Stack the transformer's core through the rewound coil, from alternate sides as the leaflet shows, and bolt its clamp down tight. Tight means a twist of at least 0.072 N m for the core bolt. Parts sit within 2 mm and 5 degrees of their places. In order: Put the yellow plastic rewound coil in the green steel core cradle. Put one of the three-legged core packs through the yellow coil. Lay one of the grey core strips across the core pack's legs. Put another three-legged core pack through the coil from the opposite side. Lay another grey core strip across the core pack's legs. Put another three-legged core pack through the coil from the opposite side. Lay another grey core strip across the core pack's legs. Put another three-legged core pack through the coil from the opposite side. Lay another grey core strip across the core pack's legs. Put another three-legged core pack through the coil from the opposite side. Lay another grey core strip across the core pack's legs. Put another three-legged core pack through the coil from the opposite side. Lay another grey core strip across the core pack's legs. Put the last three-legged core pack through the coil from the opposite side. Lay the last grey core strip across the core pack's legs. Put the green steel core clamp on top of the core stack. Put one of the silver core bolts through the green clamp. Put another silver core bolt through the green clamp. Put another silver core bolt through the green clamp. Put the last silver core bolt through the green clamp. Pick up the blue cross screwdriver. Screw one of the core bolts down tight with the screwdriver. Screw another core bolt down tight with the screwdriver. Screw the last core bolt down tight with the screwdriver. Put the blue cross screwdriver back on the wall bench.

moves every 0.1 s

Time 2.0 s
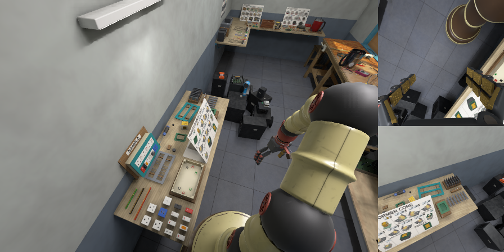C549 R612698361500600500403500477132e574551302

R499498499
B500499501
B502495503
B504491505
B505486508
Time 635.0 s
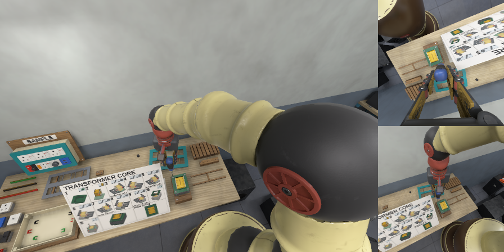C549 R479660338500600500400500505031e533534269

hold
hold
R501485501
R501473504
R500473508500505501500
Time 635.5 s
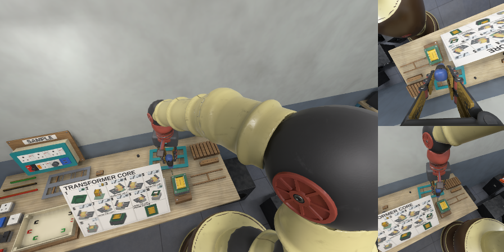C549 R479653339500600500400500505031e535533267

R499484513499512500500
R498492520499515500500
R496496524500516500500
R497497524501517500500
R498496522501517500500
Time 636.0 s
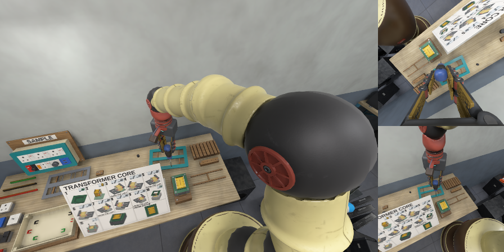C549 R477651349500600499405500530031e531534273

R498496522501516500500
R496497522501516500500
R494498522501516501500
R491499521500516501500
R488501519500516503500
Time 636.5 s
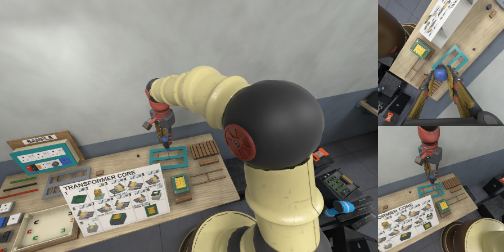C549 R473650362499600499419500559031e526536282

R484504518500516504500
R481505517500516505500
R479506517500515506500
R479507517500515506500
R480507516500515506500
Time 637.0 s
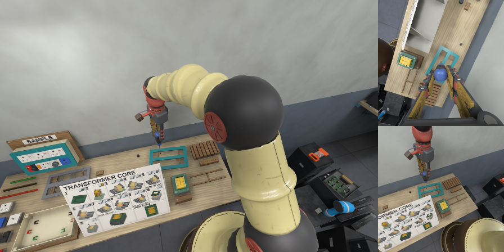C549 R462654371491600499439495579031e521540291

R480506517500516506500
R480506517501516506500
R480507515500516506500
R479508513500514506500
R476509509500510507500
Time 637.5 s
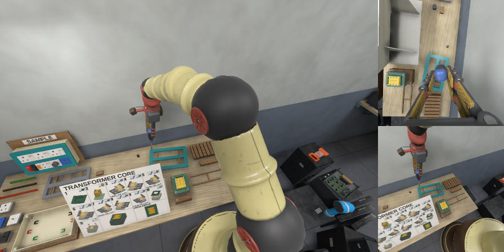C549 R451659380481598503463491593031e517544298

R473510504499505509500
R471512500499502511500
R470513498499500512500
R468515496499500512500
R466515495499500511500
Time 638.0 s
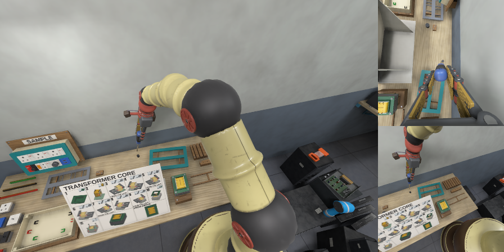C549 R434667380464593501469487594031e512549303

R466516495499500511500
R466515496499499512500
R467515496499499512500
R467514496499500512500
R468515496499500512500
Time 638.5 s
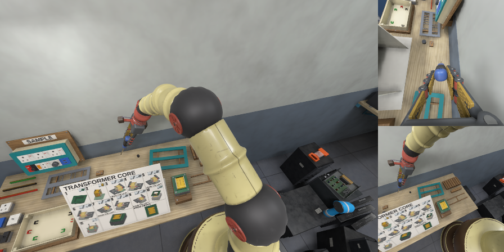C549 R416676378447585498471484594031e506557308

R468516496499500512500
R469517496498499511500
R470518497499499510500
R471520497499499509500
R470521496499499508500
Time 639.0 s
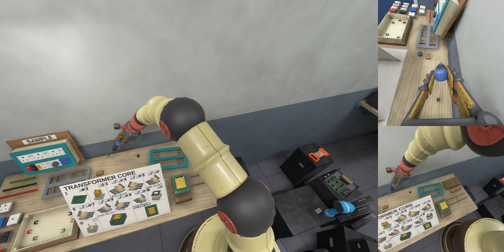C549 R400686377434575495473482595031e498568314

R470521495498499507500
R473519495499499507500
R484511496
hold
hold
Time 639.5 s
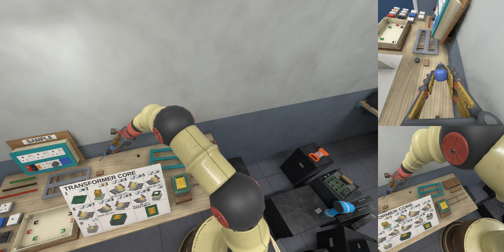C549 R391693375429570493473482595031e493578317

hold
R500503500
R500508500
R500510500500500501500
R501507500
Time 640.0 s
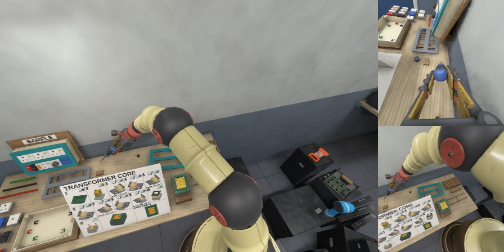C549 R391697376428569493473482595031e492580318

R503505500
R504504500
R505504501500500498500
R507505502501501496500
R509507502502501494500
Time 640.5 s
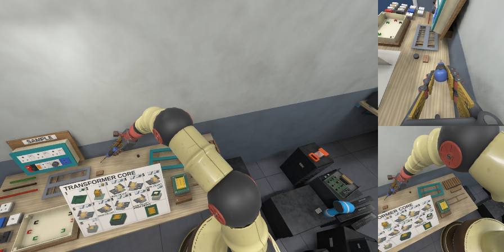C549 R392700377430571494473482595031e491581320

R510508502502501494500
R508508503501501494500
R508509503501501494500
R508509503502501494500
R508509503502501495500
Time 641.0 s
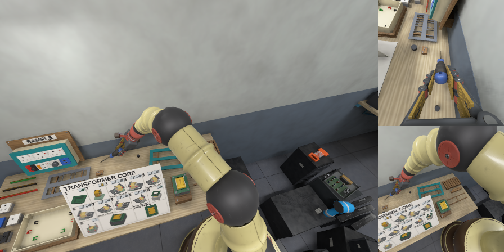C549 R396705379436577497473482595031e491581320

R507509503502501495500
R507511504502501494500
R506511504502501494500
R506510503502501494500
hold
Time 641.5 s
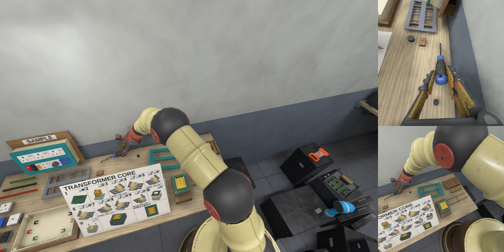C549 R399711381443582499473482594031e489583321

hold
R502499499
hold
R502500500
R503504500501501497500
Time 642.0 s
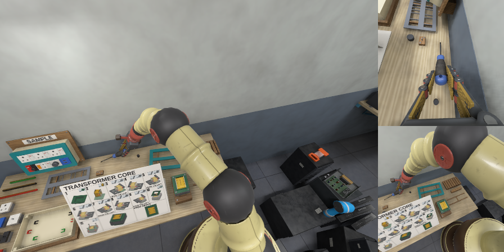C549 R399712381443582500473481594031e489583322

R504509501501501495500
R505512502502501494500
R504511502502501494500
R503511502502501494500
R503510501501501494500
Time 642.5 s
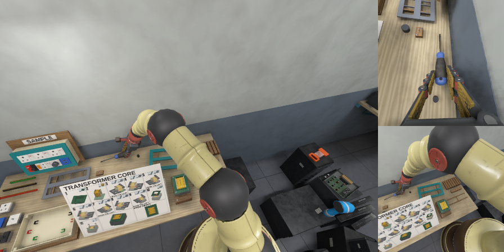C549 R400718383450586503473481595031e486585322

R503509501501501495500
R503509501502501495500
R503508500502500495500
R502506500501500496500
R502504499
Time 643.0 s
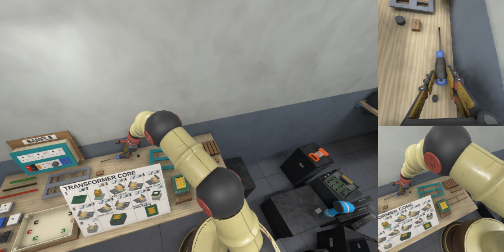C549 R401722384455589505474482595031e484587323

hold
hold
hold
R502500499501500497500
R502501499
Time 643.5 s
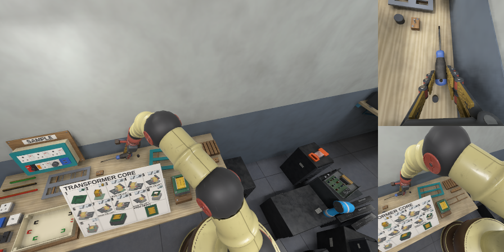C549 R401723384456590505474481595031e483588323

R502502499
R502501499500499498500
R501500499
hold
hold
R501500498500500499515
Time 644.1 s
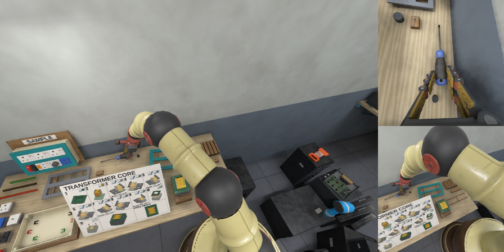C549 R401723384456590505473482595031e483588323

R501500499500500499510
hold
hold
hold
R502498498
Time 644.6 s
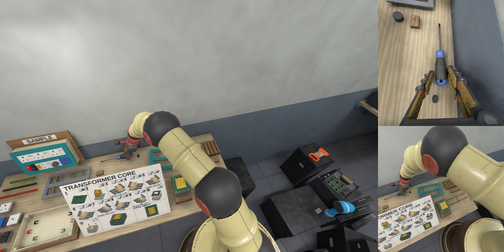C549 R401724384457590505473482595041e482588323

hold
hold
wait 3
R503493500
R506488500
R509481500
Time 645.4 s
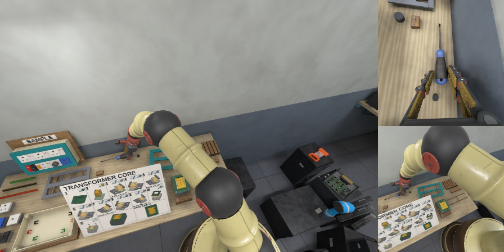C549 R403722384457590505473482595041e484587323

R511478497
R514472496
R518469495
R523468495499500500500
R526471494497500500500
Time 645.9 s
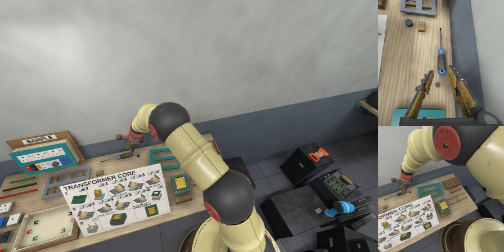C549 R410709382457590505473482595041e491575319

R527472493496500500500
R527473492496500500500
R528474492496500500500
R530475491496500500540
R532478493496500500540
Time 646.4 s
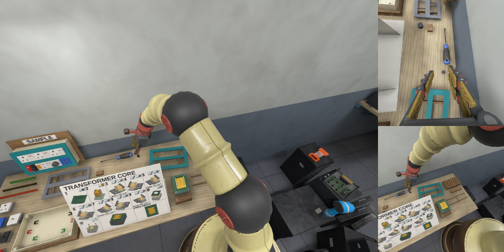C549 R424696378456590500474487596041e501564315

R534481495496500501540
R535486496497500501540
R536489497497500501540
R537490498497500501540
R537491499497500502540
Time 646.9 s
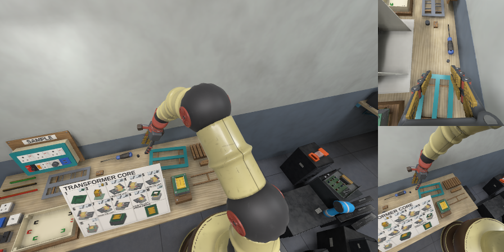C549 R441689377454589495474492596059e512557312

R537492499497500502540
R537492499497500501540
R538491498497499501540
R538490498497499501540
R537490498497500501538
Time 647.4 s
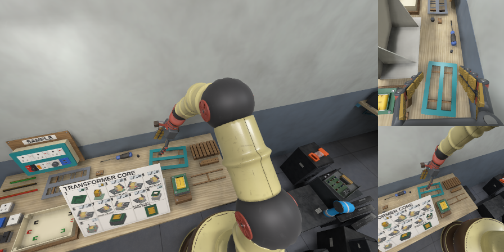C549 R460685376451587491474496597103e522553311

R537490499498500501500
R537491499498499501500
R537492498497499501500
R536493496497500502500
R536495494498500502500
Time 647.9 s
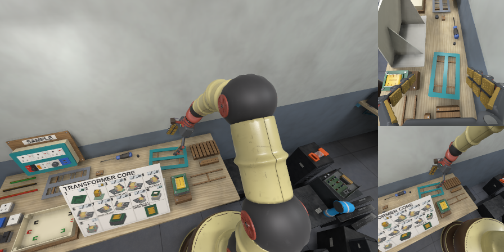C549 R479682376449585487474499597132e532551310

R536498490
R535501487499500501500
R534504485499500502500
R535506484499500502500
R535504485499500502500
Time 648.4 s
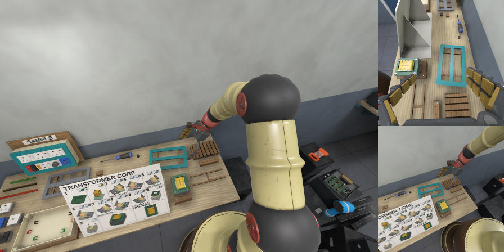C549 R496683370445583486474499597132e540550308

R535504485
R534505485499499501500
R533505485499499502500
R533504485499500502500
R534504484499500502500
